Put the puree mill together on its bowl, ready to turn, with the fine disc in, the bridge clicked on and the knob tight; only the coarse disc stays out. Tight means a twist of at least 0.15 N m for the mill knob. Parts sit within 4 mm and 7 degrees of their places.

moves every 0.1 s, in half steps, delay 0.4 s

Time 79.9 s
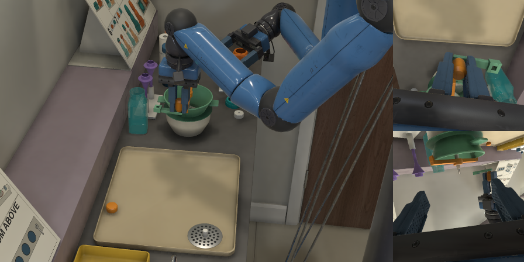C535 R524718639426534442562500422094e592698597 L495722585499600499402499518020e549684530

L528492554500486500500
L523494552500490500500
L520498547501494498500
L519500545502496501500
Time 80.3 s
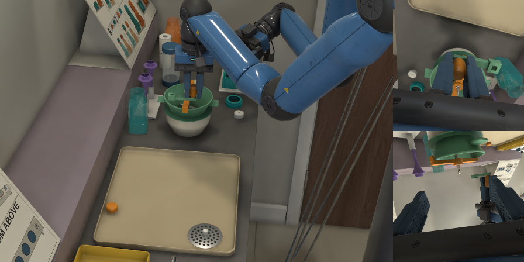C535 R524718639426534442562500422094e592698597 L504719598500600500400500503020e551682537

L516504540502498501500
L513506535
L511510534
L508512531
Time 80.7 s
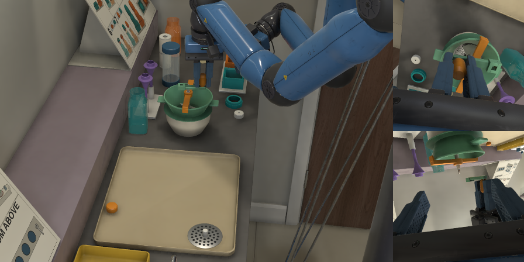C535 R524718639426534442562500422094e592698597 L510719610500600499400500494020e552677544

L503508519
hold
hold
hold
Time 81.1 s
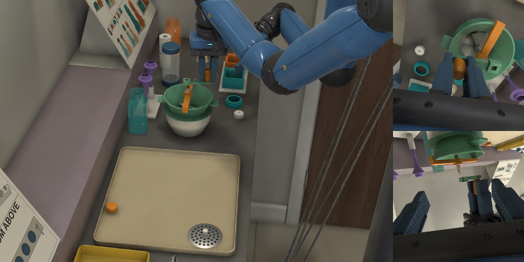C535 R524718639426534442562500422094e592698597 L513720618500600500400500493020e552674550

hold
hold
hold
hold
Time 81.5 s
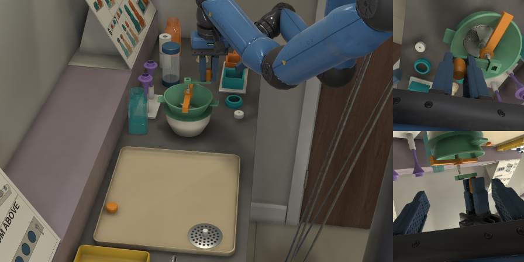C535 R524718639426534442562500422094e592698597 L513721621500600500400500493020e552672551

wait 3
R499500498 L499500498 B500500499
R493500494500498500500 L496500493500498500500 B500500495
R489498488500496500500 L491500487500494500500 B500500491
R484498483500496500500 L486500482500494500500 B500500487
R481500480500494500500 L484500477500494500500 B500500483
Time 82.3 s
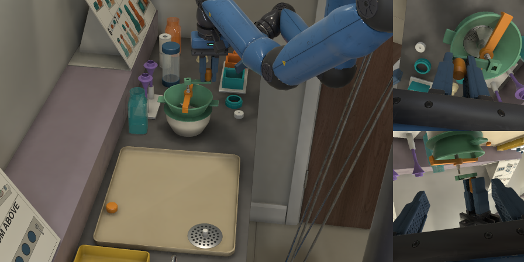C535 R524718639426534442562500422094e592698597 L513721621500600500400500493020e552672551

R479500479500492500500 L482498476500492500500 B500500482
R479500479500492500500 L484498477500492500500 B500500482
R480500482500494500500 L485500479500494500500 B500500483
R483498485500496500500 L486500482498496499500 B500500486
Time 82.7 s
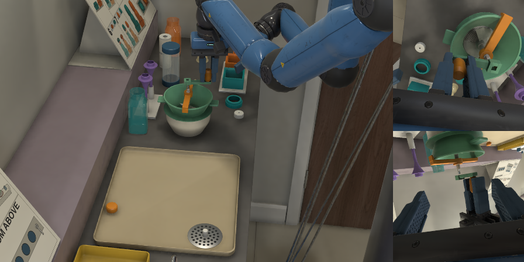C535 R524718639426534442562500421094e594698597 L513721620500600500400500493020e551673551

R489498488500496500500 L491498487500496500500 B500500490
L495500495 B500500494
L499500498
hold
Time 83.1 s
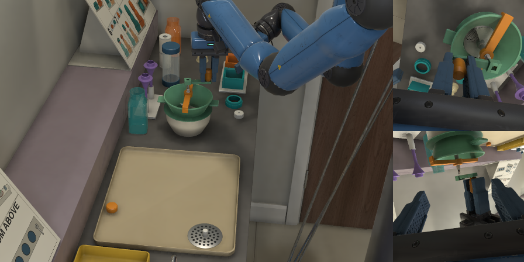C535 R524718639426535442562500421094e597698598 L513721620500600500400500493020e550676551

hold
hold
hold
hold
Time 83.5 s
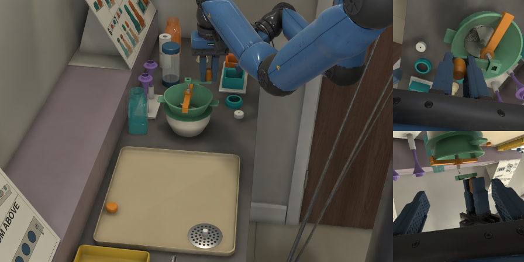C535 R525718639426535442562500421094e598698599 L513721621500600500400500493020e550676551

L502502499
L502506499
L500506500
L500506500
L500506500
L501508498
L500508500
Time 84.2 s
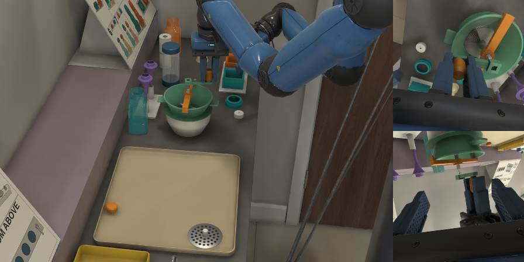C535 R525718639426535442562500421094e598698599 L514722621500600500400500493020e550676551

L500506500
L500504500
hold
hold
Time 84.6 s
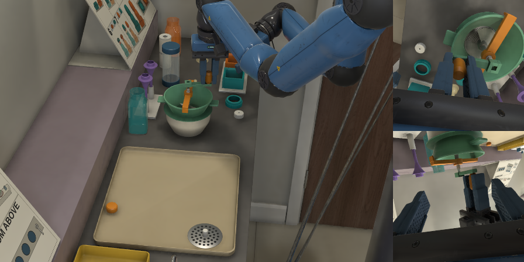C535 R525718639426535442562500421094e598698599 L514724621500600500400500493020e550677550

hold
hold
L502500501
L502502501
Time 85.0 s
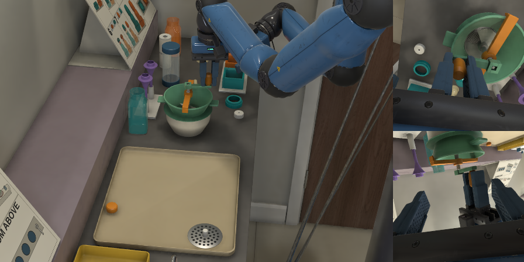C535 R525718639426535442562500421094e598698599 L514725621500600500400500493020e550677550

hold
L501502498
L501504498
L500504500
hold
L500502500
L500506500
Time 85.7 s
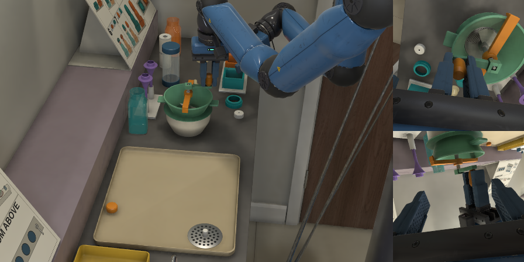C535 R525718639426535442562500421094e598698599 L514725621500600500400500493020e551677550

L500506500
L500504500
L500504500
hold
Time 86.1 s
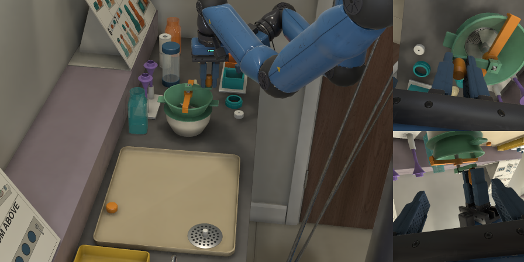C535 R525718639426535442562500421094e598698599 L514726621500600500400500493020e551677550

L500502500
L501502498
L501504498
hold
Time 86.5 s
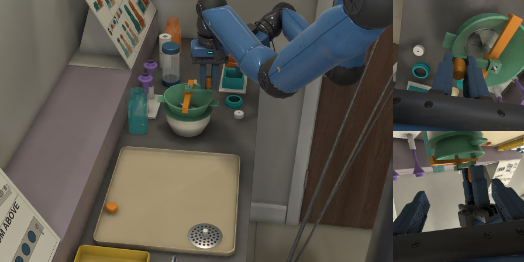C535 R525718639426535442562500421094e598698599 L514728621500600500400500493020e551677550

L500500500
hold
hold
hold
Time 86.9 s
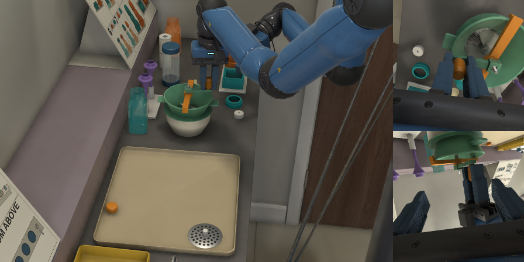C535 R525718639426535442562500421094e598698599 L514728621500600500400500493020e551677550

hold
hold
hold
L502500501500496500500
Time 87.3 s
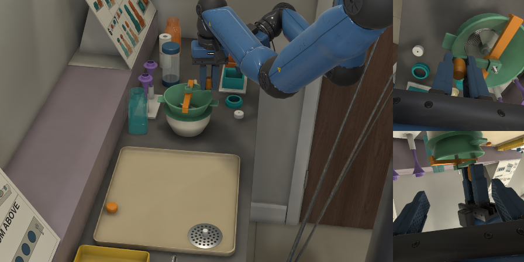C535 R525718639426535442562500421094e598698599 L514728621500600500400500493020e551677550

L501498504500492500500
L498498506500490500500
L498500506500486500500
L500500506500484500500
L500498508500484500500
L498498508500482500500
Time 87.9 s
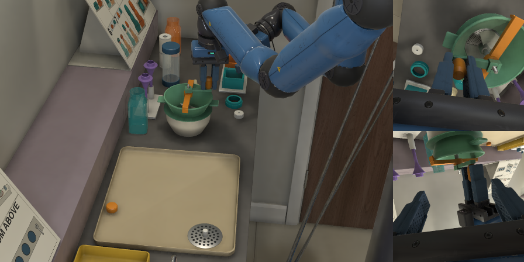C535 R525718639426535442562500421094e598698599 L514728621500600500401500489020e551677550

L498498508500480500500
L497498510500480500500
L497500510500480500500
L498500508500480500500
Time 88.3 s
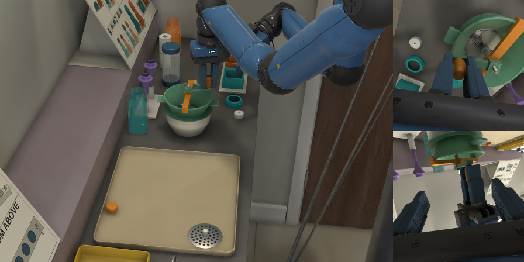C535 R525718639426535442562500421094e598698599 L513728623500600500403500477020e550675552

L498500508502480501500
L496498507502480501500
L496498507500482500500
L496500507500484500500
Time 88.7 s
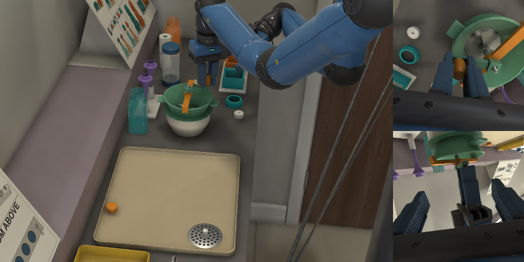C535 R525718639426535442562500421094e598698599 L513728625500600500408500462020e549674554

L496500505500484500500
L496500505500486500500
L497498503500488500500
hold
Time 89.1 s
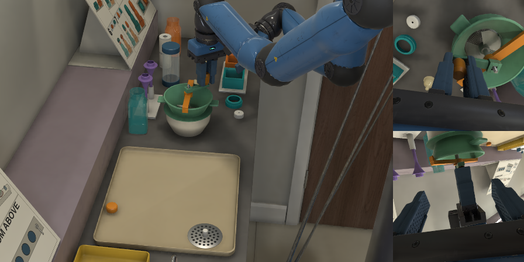C535 R525718639426535442562500421094e598698599 L512728626500600500414500449020e549672555

L500500500500498500500
L500500500
hold
L500498500500500500519
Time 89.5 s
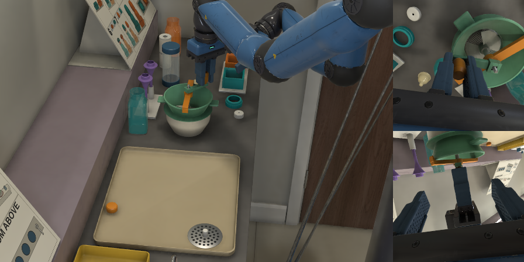C535 R525718639426535442562500421094e598698599 L511728627500600500420500440020e548671556

hold
L500500500
hold
hold
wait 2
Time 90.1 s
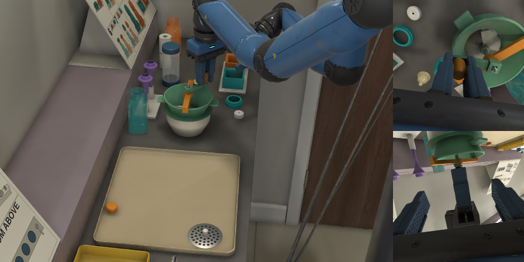C535 R525718639426535442562500421094e598698599 L511728628500600500420500440024e548671556

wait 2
L500492500
L502480501
L502470501
L502466501
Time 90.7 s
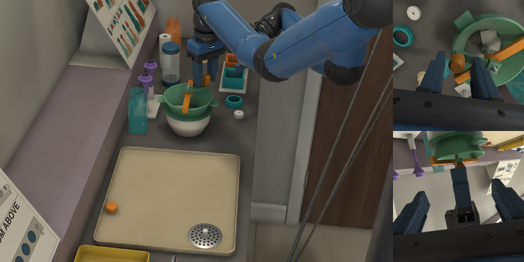C535 R525718639426535442562500421094e598698599 L511728628500600500420500440039e548670557

L500466500
L500470500
L500482500
L500492500
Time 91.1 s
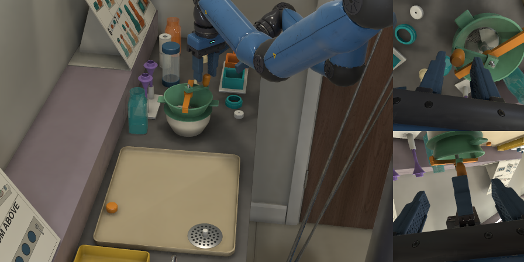C535 R525718639426535442562500421094e598698599 L511723628500600500420500440039e548670557

hold
hold
L492500483500496500500
L483500466500490500500
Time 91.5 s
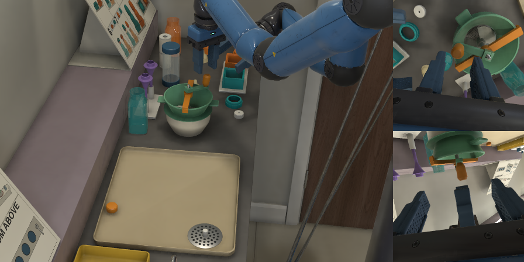C535 R525718639426534442562500421094e598698599 L511718628500600500420500440039e548670557

L477500456501488498500
L476500454501488498500
L474502451500486500500
L473504449498486499500
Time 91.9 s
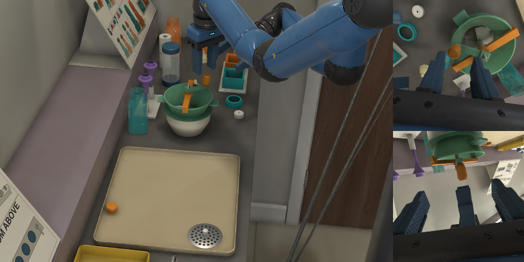C535 R525718639426534442562500421094e598698599 L510718625499600500421500438039e547670556

L470504446498486499500
L468502443500484500500
L467502441500482500500
L466504436498482499500
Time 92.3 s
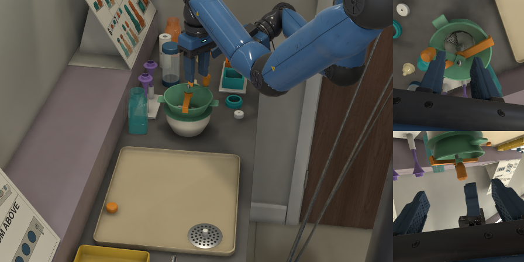C535 R525718639426535442562500421094e598698599 L504718615500600500428500431039e546675550

L465506434499484502500
L463508431499484502500
L461508431498482499500
L458510428498480499500
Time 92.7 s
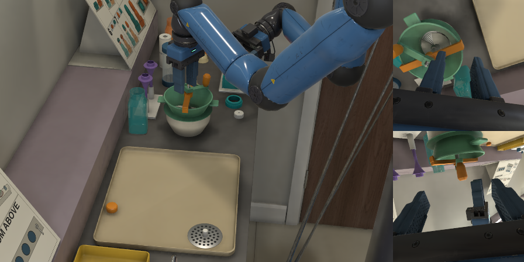C535 R525718639426534442562500421094e598698599 L497718602501600500437501422039e545680542

L457514423500480500500
L453514422500480500500
L455518425500480500500
L456522427500480500500
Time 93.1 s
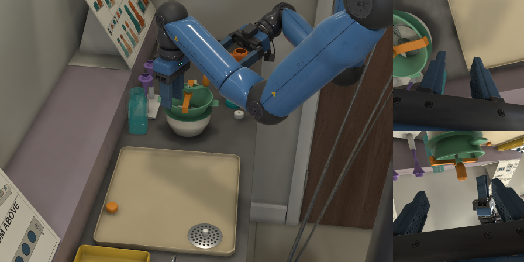C535 R525718639426534442562500421094e598698599 L488720587500600500449500414039e543683534

L458524428498482501500
L461524426498484501500
L462526429500484500500
L463528433500484500500
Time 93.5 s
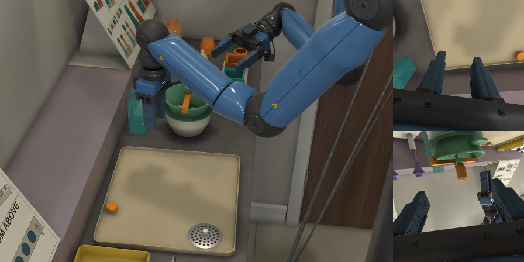C535 R525718639426535442562500421094e598698599 L478724570501600500463501407039e541686526

L466530438500486500500
L468530443499488502500
L470530450499490502500
L475528457500492500500
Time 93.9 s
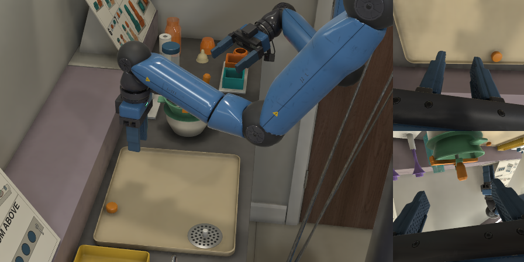C535 R525718639426534442562500421094e598698599 L469730554501600500475500403039e539687519

L477528462500494500500
L479532465499496502500
L483536470499496502500
L488540476
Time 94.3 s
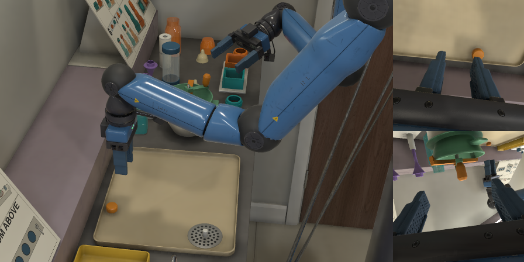C535 R525718639426535442562500421094e598698599 L462737542501600500484500401039e537687514

L489540480500498500500
L492534485
L496520491
hold
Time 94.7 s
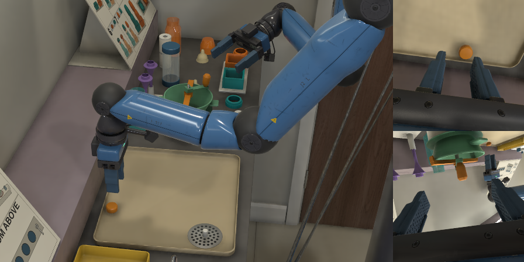C535 R525718639426535442562500421094e598698599 L458745535500600500487500401039e535686512

hold
hold
hold
L500500500
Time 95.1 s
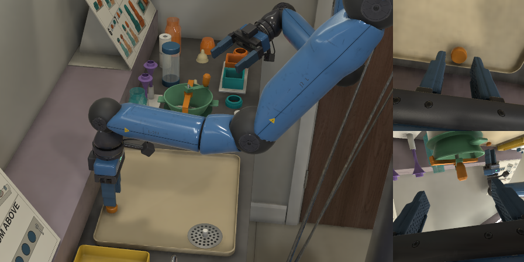C535 R525718639426535442562500421094e598698599 L457751532501600500488500401039e533685511

L498504499
L496508501
L494510500
L498512499
L498512499
L498510499
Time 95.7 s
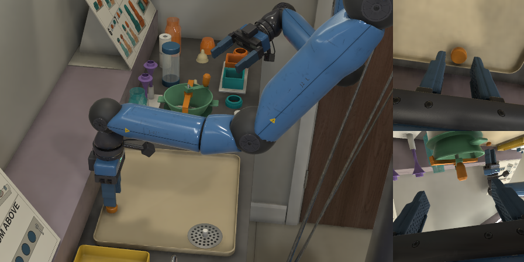C535 R525718639426535442562500421094e598698599 L457751532500600500488500401039e533685511

L500508500
L500510500
L500512500
L500510500499500502500
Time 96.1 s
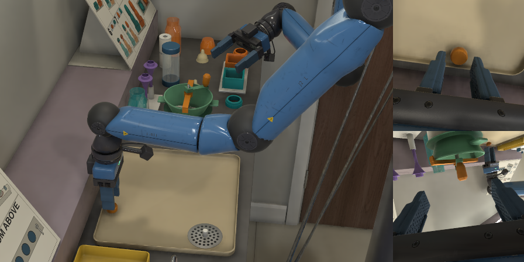C535 R525718639426535442562500421094e598698599 L456754532500600500488500401039e532685511

L500510500
L502512501
L502510501
L500510500
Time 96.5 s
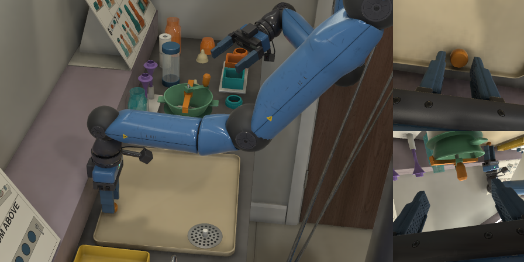C535 R525718639426535442562500421094e598698599 L455757532500600500488500401039e531684511

L500508500
L500506500
hold
hold
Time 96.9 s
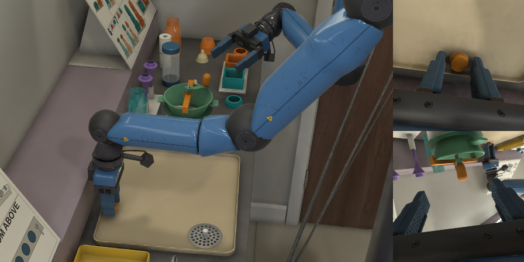C535 R525718639426535442562500421094e598698599 L456759532500600500488500401039e531684511

hold
L500498500500500500461
hold
hold
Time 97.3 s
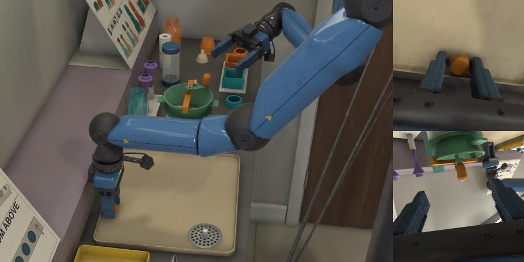C535 R525718639426535442562500421094e598698599 L456761532500600500488500401039e531684511

L500500500
hold
hold
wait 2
R499500498500500500460 L502484501
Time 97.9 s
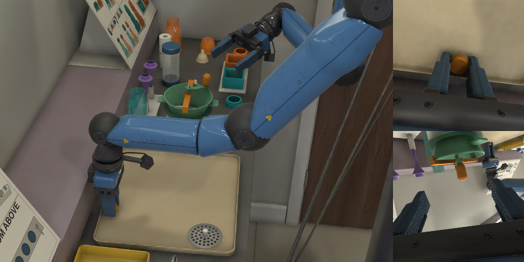C535 R525718639426535442562500421094e598698599 L455760532500600500488500401027e531684511

R499502498500500500460 L502468501
R497502495500500500460 L503458503
R497502495500500500460 L505458504
R497502495500500500468 L508458502
R496504493 L508458502
R496504493 L510460507499502498500
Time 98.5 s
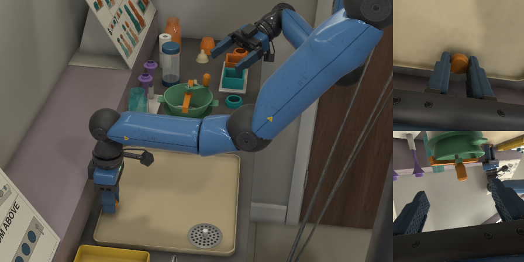C535 R524718639426535442562500421089e598698599 L456757532499600500488500401027e532685511

R496504493 L515464515499506498500
R496504493 L518464524500512500500
R496504493 L520464533500516500500
R496504493 L522464541500522500500
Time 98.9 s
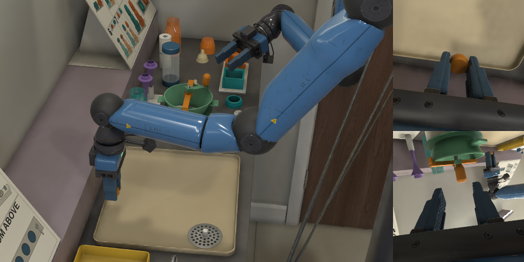C535 R524719637426535442562500421042e599698598 L457747533499600500488500401027e534686511

R496506493 L526464549500526500500
R495504495 L530466556500528500500
R493502494 L533466561501532498500
R494504492 L533468568501534498500
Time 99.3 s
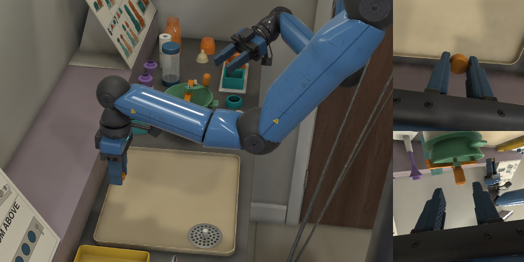C535 R522720636426535442562500421042e599698597 L461739538500600499480499402027e536687512

R492506492 L532470571500534500500
R492504492 L532472569500534500500
R491504493 L532476563501532498500
R491504493 L531478559502530499500
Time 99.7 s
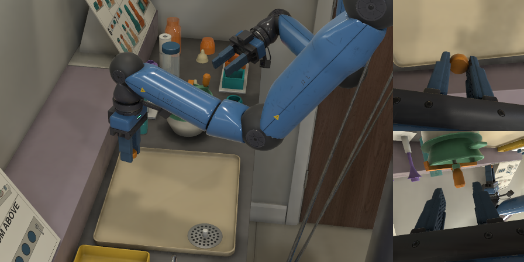C535 R521721634426535442562500421042e600698597 L467731550500600499458499409027e539687517

R492504492 L532478557502530501500
R494504492 L530478556500530500500
R494504492 L528478554500530500500
R492504492 L528480554501530498500
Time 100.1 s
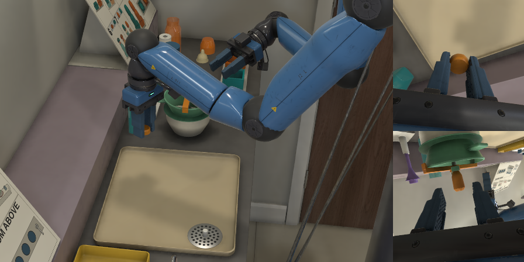C535 R519722632426535442562500421042e600697596 L474725565500600499436499423027e540686523

R494504492 L528482554501530498500
R493504494 L526482553500528500500
R491504493 L526484553500528500500
R491504493 L526486553502528501500
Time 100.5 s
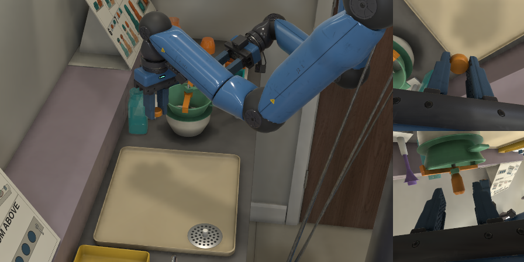C535 R518723631426535442562500421042e601697596 L481721577500600500420499440027e541684529

R493502494 L526486553502526501500
R493502494 L523488550500524500500
R493504494 L521490550500524500500
R493504494 L521490550501522498500
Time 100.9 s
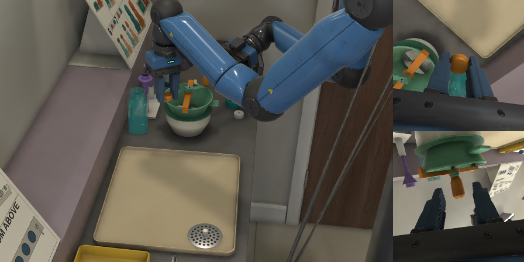C535 R516724629426535442562500421042e601697596 L487717590500600500409500459027e541682536

R493502496 L520492547501518498500
R493502496 L519494545502516501500
R493502494 L519498543502516501500
R493502494 L516498540500514500500
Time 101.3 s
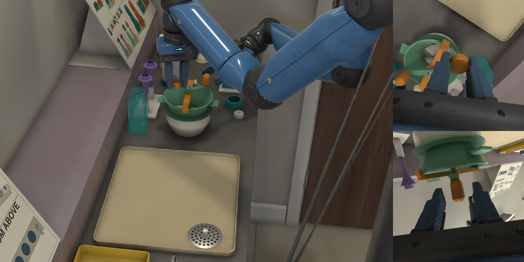C535 R514725628426535442562500421042e602697596 L493714601500600500402500478027e542678542

R495500495 L514500537500512500500
R495500496 L511500534500510500500
R496502499 L510502530500508500500
L505500518
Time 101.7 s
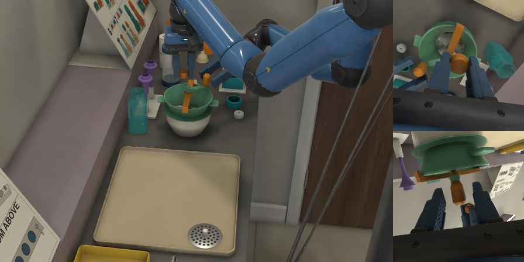C535 R512725627426535442562500421042e602697596 L497713611500600500400500491027e542674548

hold
L500498500502500501500
hold
hold
